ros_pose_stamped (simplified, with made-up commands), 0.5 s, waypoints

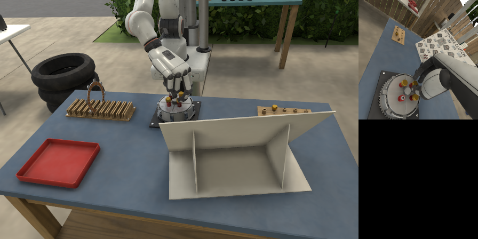R 548 128 115, 8 1 -100, 44 90 5, 16, tips 21 48 176, 34 86 178, 8 85 177, -14 61 81, -31 58 74. Base. Camera 1305 315 636, -75 -19 -64, -19 98 -7
pose: {position: {x: 0.5478, y: 0.1276, z: 0.1148}, orientation: {x: 0.225, y: 0.973, z: 0.016, w: 0.037}}
gripper: {position: 0.0163}
thumb: {thumb_x: 0.0214, thumb_y: 0.0478, thumb_z: 0.1763}
index: {index_x: 0.0342, index_y: 0.0856, index_z: 0.1777}
middle: {middle_x: 0.0078, middle_y: 0.0852, middle_z: 0.1769}
ring: {ring_x: -0.0141, ring_y: 0.0608, ring_z: 0.0814}
little: {little_x: -0.0309, little_y: 0.0584, little_z: 0.0744}
base: {forward: 0.0000, left: 0.0000, turn_left: 0.000}

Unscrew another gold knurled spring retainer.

pose: {position: {x: 0.5467, y: 0.1284, z: 0.1155}, orientation: {x: 0.438, y: 0.898, z: 0.006, w: 0.051}}
gripper: {position: 0.0196}
thumb: {thumb_x: 0.0214, thumb_y: 0.0460, thumb_z: 0.1763}
index: {index_x: 0.0342, index_y: 0.0870, index_z: 0.1777}
middle: {middle_x: 0.0088, middle_y: 0.0872, middle_z: 0.1779}
ring: {ring_x: -0.0139, ring_y: 0.0579, ring_z: 0.0926}
little: {little_x: -0.0299, little_y: 0.0557, little_z: 0.0842}
